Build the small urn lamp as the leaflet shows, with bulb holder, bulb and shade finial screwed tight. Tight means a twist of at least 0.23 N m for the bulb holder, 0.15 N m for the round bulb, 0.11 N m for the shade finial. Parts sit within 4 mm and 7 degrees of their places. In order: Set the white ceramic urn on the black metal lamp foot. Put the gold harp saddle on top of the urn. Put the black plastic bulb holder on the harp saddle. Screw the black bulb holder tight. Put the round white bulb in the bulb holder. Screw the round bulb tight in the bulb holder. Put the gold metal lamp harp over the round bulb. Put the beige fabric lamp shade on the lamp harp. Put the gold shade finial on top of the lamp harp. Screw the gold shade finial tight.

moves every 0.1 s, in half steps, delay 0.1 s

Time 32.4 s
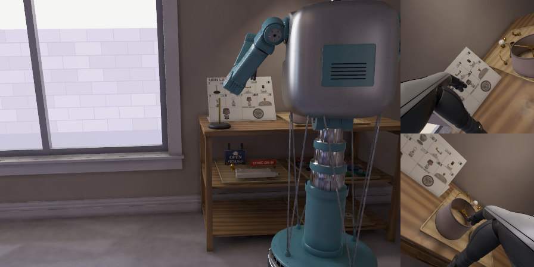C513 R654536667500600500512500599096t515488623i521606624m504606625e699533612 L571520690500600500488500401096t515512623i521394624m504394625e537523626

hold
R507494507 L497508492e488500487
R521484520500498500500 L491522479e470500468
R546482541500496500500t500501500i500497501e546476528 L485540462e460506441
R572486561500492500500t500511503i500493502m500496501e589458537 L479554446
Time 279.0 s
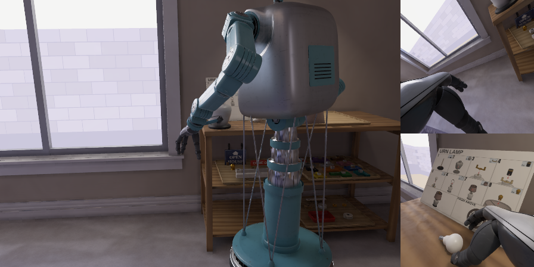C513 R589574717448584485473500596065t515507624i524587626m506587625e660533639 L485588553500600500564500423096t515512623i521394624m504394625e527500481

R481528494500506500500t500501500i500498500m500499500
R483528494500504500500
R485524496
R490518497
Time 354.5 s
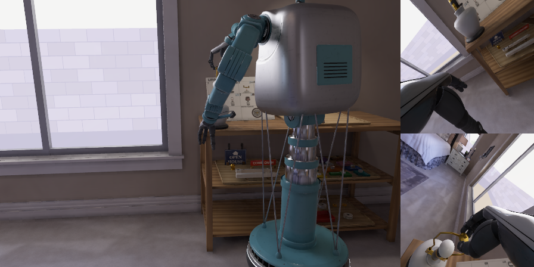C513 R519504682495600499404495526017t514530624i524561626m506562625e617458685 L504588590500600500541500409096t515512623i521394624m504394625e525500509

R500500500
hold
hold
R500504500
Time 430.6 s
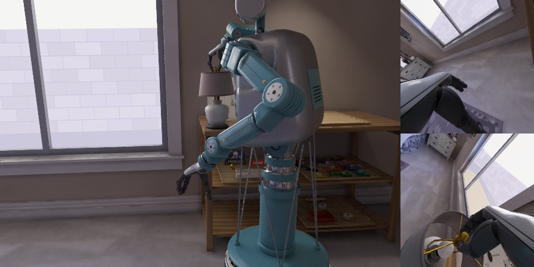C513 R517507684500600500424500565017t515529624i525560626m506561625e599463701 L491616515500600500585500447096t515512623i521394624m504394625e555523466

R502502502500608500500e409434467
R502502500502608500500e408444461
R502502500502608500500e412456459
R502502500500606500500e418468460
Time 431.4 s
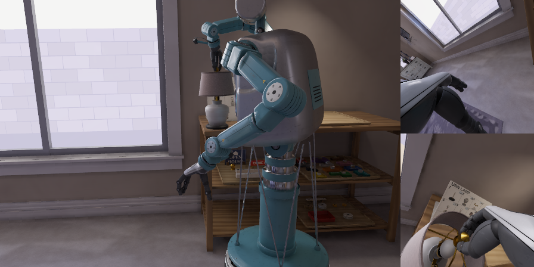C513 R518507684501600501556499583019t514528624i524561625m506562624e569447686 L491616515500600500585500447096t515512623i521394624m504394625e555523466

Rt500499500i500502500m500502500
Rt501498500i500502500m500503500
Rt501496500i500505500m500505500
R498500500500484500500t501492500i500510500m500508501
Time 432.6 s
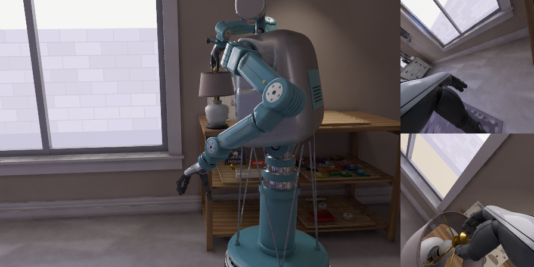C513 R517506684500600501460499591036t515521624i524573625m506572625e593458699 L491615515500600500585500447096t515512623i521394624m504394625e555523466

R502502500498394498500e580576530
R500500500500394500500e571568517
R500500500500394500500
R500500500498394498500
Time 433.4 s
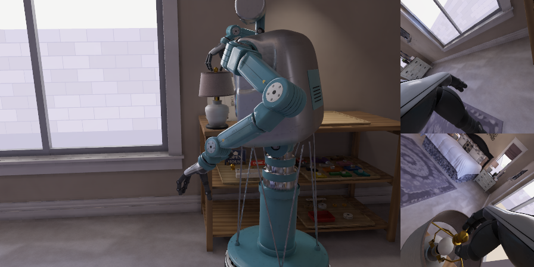C513 R518506683500600501407501463037t515521624i523573625m506572625e606476705 L491615515500600500585500447096t515512623i521394624m504394625e555523466

R500500498500394500500t500502500i500498500m500498500
R500502498500410500500t500505500i500495500m500495500
R500502500500436500500t500505500i500495500
R500500500500464500500t500505500i500495500m500495500
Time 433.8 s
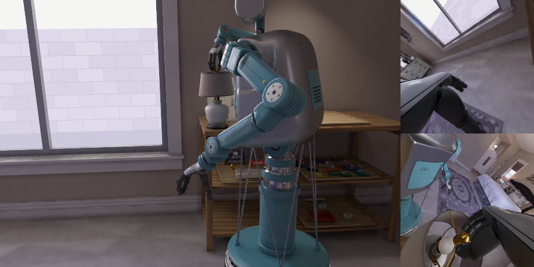C513 R518506683500600500452500412030t515524624i523569626m506569625e594476706 L491616515500600500585500447096t515512623i521394624m504394625e555523466

Rt500504500i500495500m500495500
Rt500504500i500495500m500495500
Rt500504500i500495500m500495500
Rt500500499i500499500m500499500
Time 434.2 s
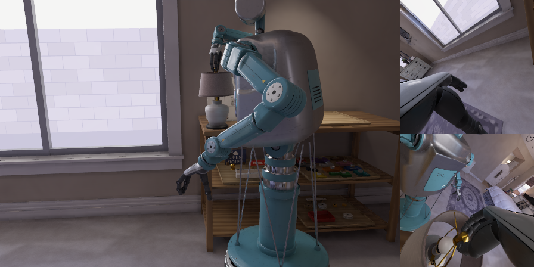C513 R518506683500600500461500408020t515529625i524564626m506563626e592476706 L491616515500600500585500447096t515512623i521394624m504394625e555523466

Rt500504499i500498499m500499499
Rt501508497i500497498m500497498
R500502500500506500500t501511497i499495498m500496498
R500500500500524500500e522496499
R500500500500550500500m500495498e542498499
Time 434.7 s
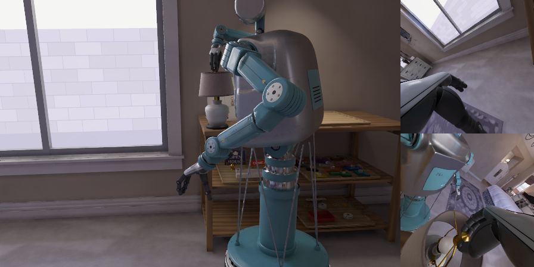C513 R518506683500600500455500411018t515530624i524563625m506563625e594475706 L491616515500600500585500447096t515512623i521394624m504394625e555523466

R500500502502578500500t501508498e560502496
R500502502500598500500e566506494
R500502500500606500500e560504492
R502502500500606502500e545500492
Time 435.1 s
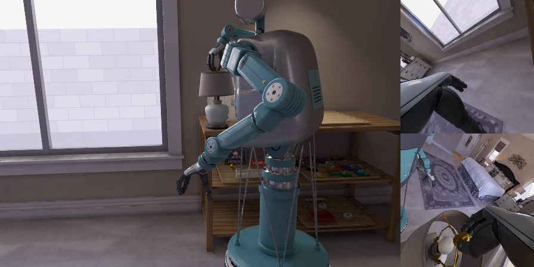C513 R518506683501600501410501457018t515530624i523563625m507563625e606476705 L491615515500600500585500447096t515512623i521394624m504394625e555523466

R502502500500606502500e525492493
R500502500498606502500e503478494
R498502500500606502500e479462493
R498502500500608500500e456446490
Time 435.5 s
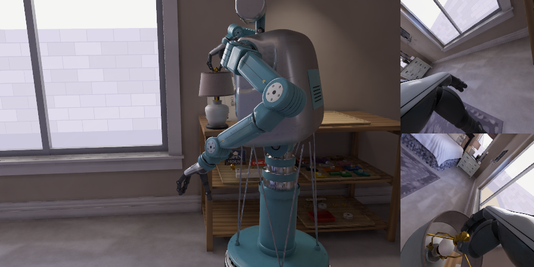C513 R518507683501600501405500531018t515530624i523563625m507563625e607471703 L491615515500600500585500447096t515512623i521394624m504394625e555523466

R500502502500608500500e437436484
R500502502500608500500e423430478
R500502502500608500500e411430469
R498502500502608500500e405438464
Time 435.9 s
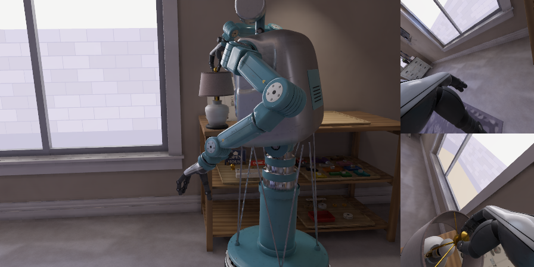C513 R518506683500600500454500589018t515530624i523563625m507563625e593457699 L491615515500600500585500447096t515512623i521394624m504394625e555523466

R498502500502606500500e406450460
R500502500502606500500e412462459
R502502500500608500500e420470458
R500502498500598500500t501506499i500498500m500498500e436470454
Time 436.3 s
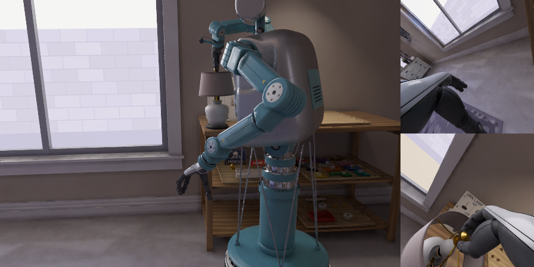C513 R518506683500600500529500596018t515530624i523563625m507563624e575449690 L491616515500600500585500447096t515512623i521394624m504394625e555523466

R500502498500576500500t500501500i500499500m500499500e455478463
R500502500500550500500t500499500i500501500m500501500
R500502502500524500500t500499500i500502500m500502500
Rt501499500i500503500m500503500
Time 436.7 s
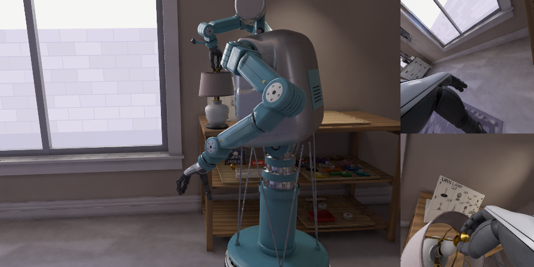C513 R518507683501600501564499577021t514527624i524564625m507564625e568446685 L491615515500600500585500447096t515512623i521394624m504394625e555523466

Rt501498500i500503500m500503500
R500500498500492500500t501494500i500506500m500506500
R500500500500474500500t500494500i500506500m500506500
R500500500500450500500t500496500
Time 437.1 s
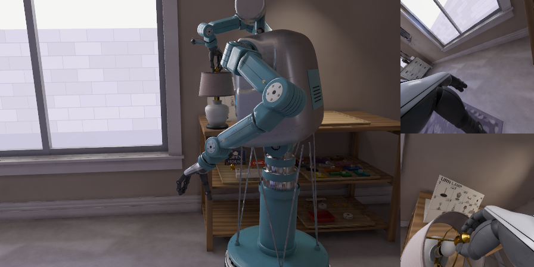C513 R518507683501600501558499581032t515523624i524570625m507570625e569446686 L491616515500600500585500447096t515512623i521394624m504394625e555523466

R500500500498422500500
R500500500498404500500i500501500e567512532
R500500502500396500500e580522538
R500500500500394500500
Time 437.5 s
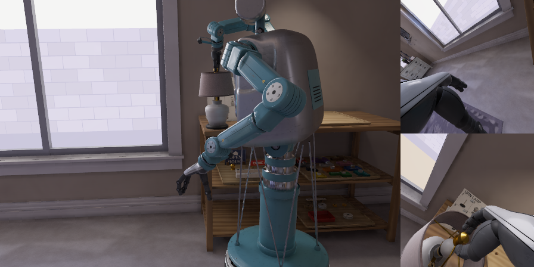C513 R518507683500600500497500600036t515521624i524572625m507572625e582449692 L491615515500600500585500447096t515512623i521394624m504394625e555523466

R500500500498394500500e588570553
R500500500498394500500
R500500502500394500500
R500500500500394500500
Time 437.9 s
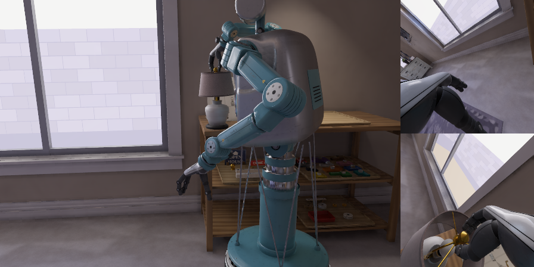C513 R518507683500600500428500570036t515521624i524572625m507572625e600464702 L491615515500600500585500447096t515512623i521394624m504394625e555523466

R500500500500394498500
R500502502498394498500e545548508
R498502500498392500500
R498500500498392500500
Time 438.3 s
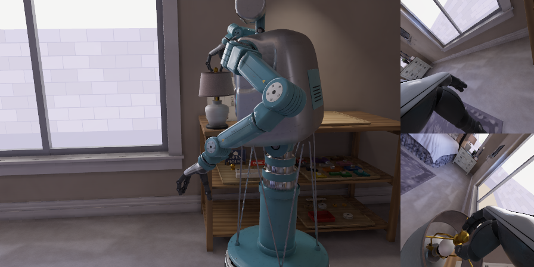C513 R518507683501600501400501499036t515521624i524572625m507572625e609475704 L491615515500600500585500447096t515512623i521394624m504394625e555523466

R500500500498394500500
R500500500498394500500
R500502500500394500500e440492506
R498502498500402500500t500504500i500496500m500496500e432486503
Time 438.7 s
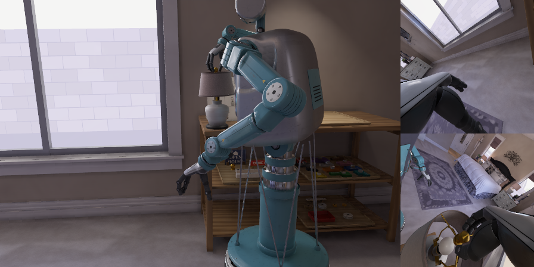C513 R518507683501600500428501430036t515521624i524572625m507572625e601476706 L491616515500600500585500447096t515512623i521394624m504394625e555523466

R498500498500422500500t500505500
R500500498500448500500i500496500m500496500
R502500500500476500500t500504500i500496500m500496500
R500500500t500503500i500496500m500496500
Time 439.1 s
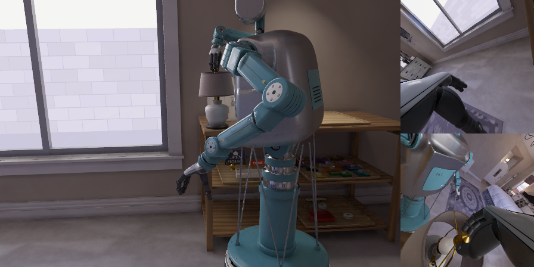C513 R518507683500600500462500408026t515526624i524567625m507567625e592475706 L491615515500600500585500447096t515512623i521394624m504394625e555523466

Rt500503500i500496500m500496500
Rt500503500i500496500m500496500
Rt500499500i500496500m500496500
Rt500501500i500500499m499500500
Rt500505499i500499499m500499499
R500502502500516500500t501510497i499498499m500498498
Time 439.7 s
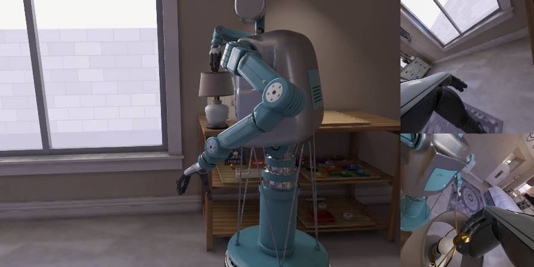C513 R517507683500600500462500408021t515527624i524563625m506563625e592475706 L491616515500600500585500447096t515512623i521394624m504394625e555523466

R500500502500536500500t501511497i499496499m500496498
R502500502502564500500t501509498
R502500500502590500500i499495499m500495498e568502495
R502500502500604500500e569500491
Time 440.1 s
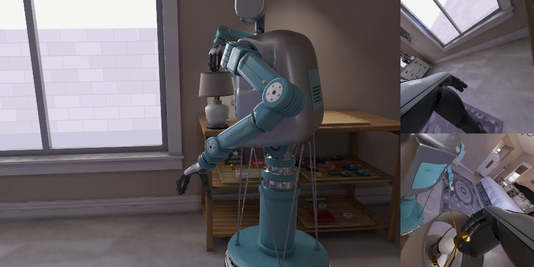C513 R517507683501600501433501426018t515530624i524563625m506564625e601476705 L491616515500600500585500447096t515512623i521394624m504394625e555523466

R502502502500606502500
R502502500500606502500
R500502500500606502500
R500502500500606502500
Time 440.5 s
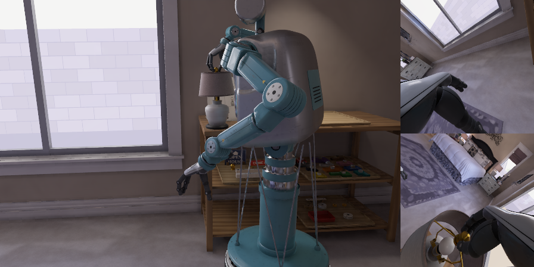C513 R518507683501600501400501493018t515530624i523563625m507563624e609475704 L491616515500600500585500447096t515512623i521394624m504394625e555523466

R500502500500608500500e469452492
R500502502500608500500e448436487
R500502502500608502500e431428481
R500502500500608502500e418428472
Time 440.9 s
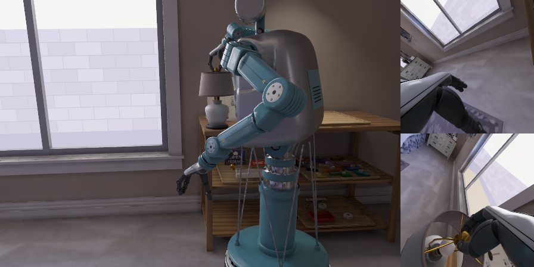C513 R518507683501600500424500564018t515530624i523563625m507563624e600463701 L491616515500600500585500447096t515512623i521394624m504394625e555523466

R502502500500608500500e409432465
R502502500500608500500e406444462
R502502500502606500500e410456459
R502502500502606500500e416468460
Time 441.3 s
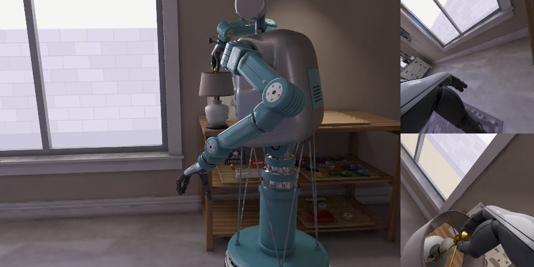C513 R519507683500600500491500600018t515530624i523563625m507563624e581451694 L491616515500600500585500447096t515512623i521394624m504394625e555523466

R500502500500606500500t501508498i500497499m499497499e426474459
R500502500500588500500t500503500i500499500m500499500e445480467
R500502500500564500500t500499500i500501500m500501500e463492479
R500502500500536500500
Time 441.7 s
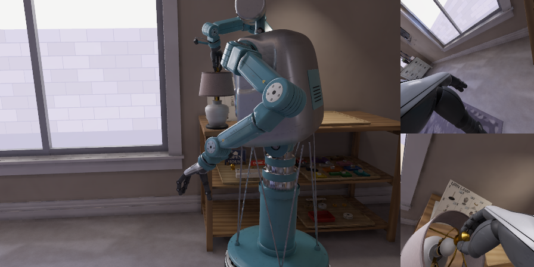C513 R519507683500600501556499583019t514529624i524563625m506563625e569447687 L491616515500600500585500447096t515512623i521394624m504394625e555523466

Rt501499500i500502500m500502500
Rt501498500i500503500m500503500
Rt501496500i500505500m500505500
R500500500500484500500t500493499i500507500m500506500
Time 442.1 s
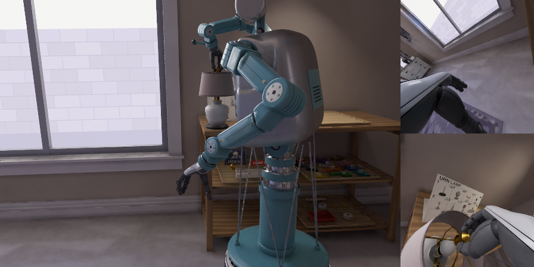C513 R519507683501600501564499577025t515526624i524566625m507566624e568447687 L491615515500600500585500447096t515512623i521394624m504394625e555523466

R500500500500464500500t500495500m500505501
R500498500500436500500t500498500
R498498502498412500500
R500500502498398500500m500501500e575518535
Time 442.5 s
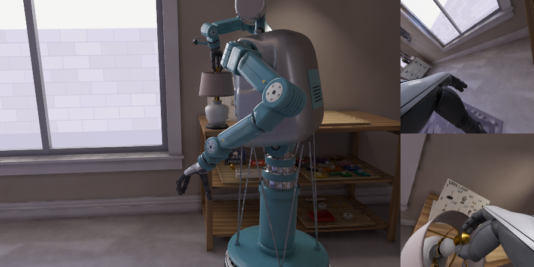C513 R519507683501600501535499594036t515521624i524572625m507572625e576449690 L491616515500600500585500447096t515512623i521394624m504394625e555523466

R500500502500396500500e583528538
R500498498500396500500e588544541
R500498498500394500500e587572547
R500498500500394500500
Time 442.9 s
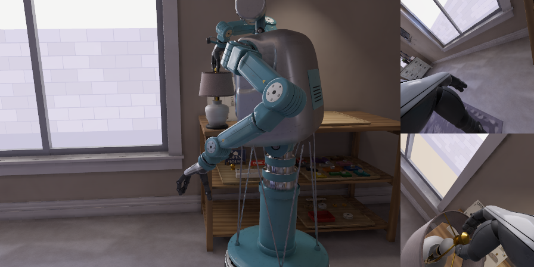C513 R518507683500600501461500592036t515522624i524572625m507572625e593458699 L491616515500600500585500447096t515512623i521394624m504394625e555523466

R501500504500396498500
R500500502498396498500
R500500500498396500500
R500500500498394500500
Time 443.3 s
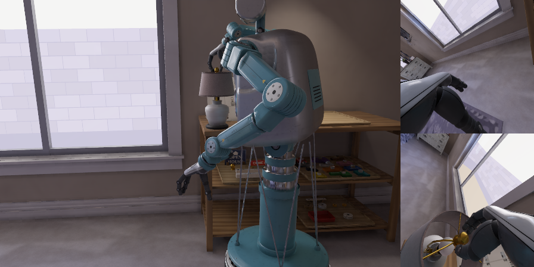C513 R518507683501600501408500539036t515522624i524572625m507572625e608473704 L491616515500600500585500447096t515512623i521394624m504394625e555523466

R500502500498394500500e514526502
R498502500498394500500
R498498500500396500500
R500498500500394500500
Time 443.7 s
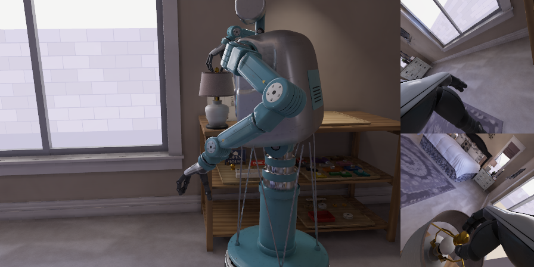C513 R518507683500600500406500465036t515522624i524572625m507572625e607477705 L491616515500600500585500447096t515512623i521394624m504394625e555523466

R500500500500394500500
R498502500500394500500e422486504
R498500498500396498500e413484499
R500500498500412498500e423490496
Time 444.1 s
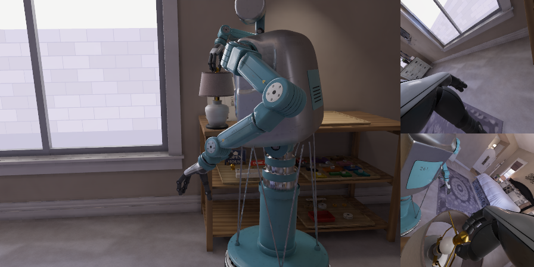C513 R518507683500600500456500410036t515522624i524572625m507572625e592475706 L491615515500600500585500447096t515512623i521394624m504394625e555523466

R502502498500436500500e443496495
R500502500502464500500
R500500500
hold
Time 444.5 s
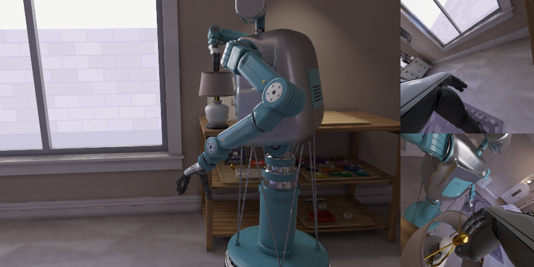C513 R518507683500600500495500400036t515522624i524572625m507572625e584474705 L491616515500600500585500447096t515512623i521394624m504394625e555523466

hold
Rt500504500i500497500m500496500
R500500500500500500500t500505500i500496500m500495500
Ri500496500m500495500
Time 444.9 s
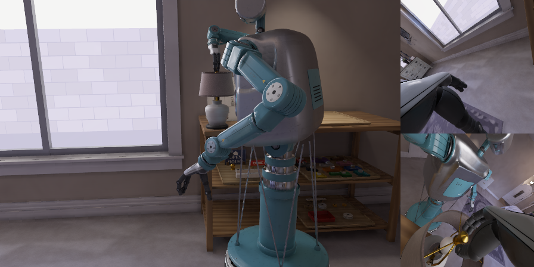C513 R518507683500600500495500400030t515524624i524569625m507569625e584474705 L491616515500600500585500447096t515512623i521394624m504394625e555523466

Rt500504500i500496500m500495500
Rt500503500i500496500m500495500
Rt500503500i500496500m500495500
Rt500504500i500496500m500495500
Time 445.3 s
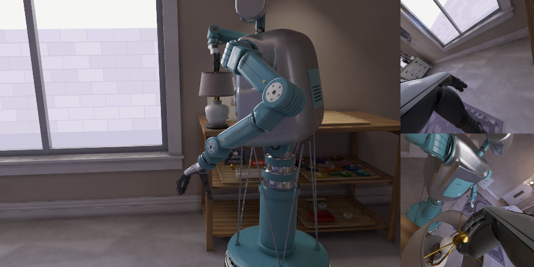C513 R518507683500600500495500400021t515528624i524565625m507563625e584474705 L491616515500600500585500447096t515512623i521394624m504394625e555523466

Rt500499500i500498500m500495500
Rt501508498i499497499m500496498
Rt502520493i499492497m499492495
Rt503531488i498487495m499488493
Rm499487494
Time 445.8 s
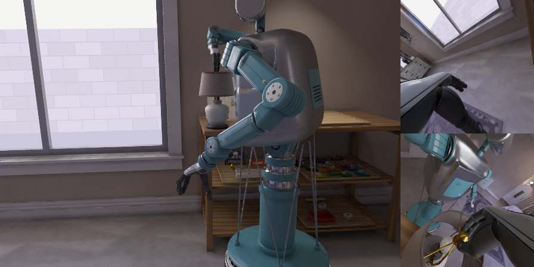C513 R518507683500600500495500400016t515531624i524563625m506561624e584474705 L491616515500600500585500447096t515512623i521394624m504394625e555523466

Ri498485495
hold
hold
hold
hold
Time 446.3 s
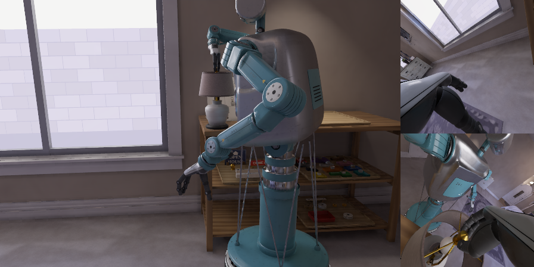C513 R518507682500600500495500400015t515532624i525563625m506560624e584474705 L491616515500600500585500447096t515512623i521394624m504394625e555523466

R500498498
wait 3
R502500500500518500500
R502500500500538500500
R502500502500564500500
